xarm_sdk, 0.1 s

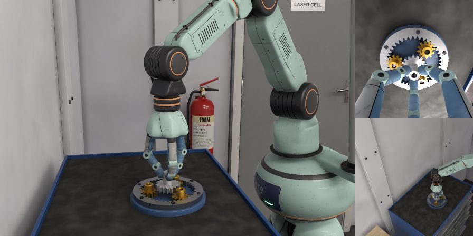R 476 201 66, -1 -1 -100, -83 56 0, 16, tips 0 -15 147, 14 9 147, -13 8 146. Base. Camera 709 926 364, -33 -92 -22, -94 33 0
arm.set_servo_cartesian([475.7, 200.9, 66.3, 179.9, -0.7, -123.8])
arm.set_gripper_position(94)
arm.move_thumb(0.0, -15.4, 146.7)
arm.move_index(14.4, 8.9, 146.6)
arm.move_middle(-13.1, 7.6, 146.2)
base.move(0.0, 0.0, 0.0)

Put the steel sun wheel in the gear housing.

arm.set_servo_cartesian([475.8, 200.9, 59.3, 179.9, -0.7, -123.8])
arm.set_gripper_position(7)
arm.move_thumb(0.0, -3.2, 141.1)
arm.move_index(-1.5, -0.9, 137.7)
arm.move_middle(1.6, -0.3, 138.2)
